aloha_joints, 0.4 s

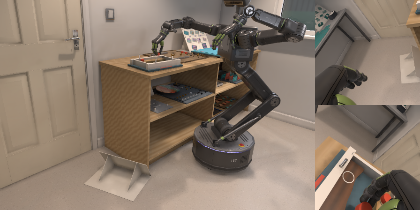R joints 104 33 -102 86 88 -52 24, 588 -91 932, -1 0 -100, 85 53 -1, 20, tips 15 30 124, 24 65 125, 6 66 125, -10 40 59, -21 38 54. L joints 67 121 -38 125 110 -72 14, 283 433 1057, 0 0 -100, -100 0 0, 96, tips 15 12 123, 21 -106 124, 4 -106 125, -13 -107 122, -28 -104 102. Torso joints 322. Base. Camera 840 1793 1254, -13 -92 -37, -99 12 3
[1.162, 2.110, -0.660, 2.187, 1.916, -1.254, 0.252, 1.00, 0.015, 0.012, 0.123, 0.021, -0.106, 0.124, 0.004, -0.106, 0.125, -0.013, -0.107, 0.122, -0.028, -0.104, 0.102, 1.811, 0.578, -1.782, 1.494, 1.540, -0.909, 0.415, 0.21, 0.015, 0.030, 0.124, 0.024, 0.065, 0.125, 0.006, 0.066, 0.125, -0.010, 0.040, 0.059, -0.021, 0.038, 0.054, 0.322, 0.000, 0.000, 0.000]

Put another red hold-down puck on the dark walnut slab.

[1.162, 2.110, -0.660, 2.189, 1.917, -1.254, 0.254, 1.00, 0.015, 0.012, 0.123, 0.021, -0.106, 0.124, 0.004, -0.106, 0.125, -0.013, -0.107, 0.122, -0.028, -0.104, 0.102, 1.752, 0.314, -1.756, 1.182, 1.590, -0.898, 0.318, 0.06, 0.017, 0.046, 0.119, 0.023, 0.057, 0.123, 0.005, 0.057, 0.122, -0.010, 0.041, 0.059, -0.020, 0.038, 0.054, 0.322, 0.000, 0.000, 0.000]
